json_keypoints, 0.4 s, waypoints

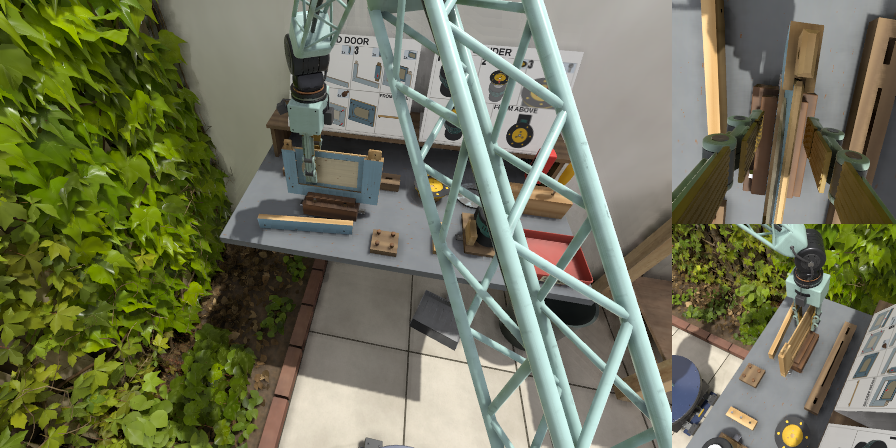R 792 456 958, 1 1 -100, 100 1 1, 48. Camera 56 227 1582, 64 14 -75, 21 -98 0
{"arm": {"points": [790.7, 454.9, 1077.9, 758.5, 455.4, 957.4, 826.3, 456.0, 958.3]}}

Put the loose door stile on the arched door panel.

{"arm": {"points": [793.0, 444.9, 1166.6, 763.5, 431.7, 1046.1, 825.7, 458.6, 1047.0]}}
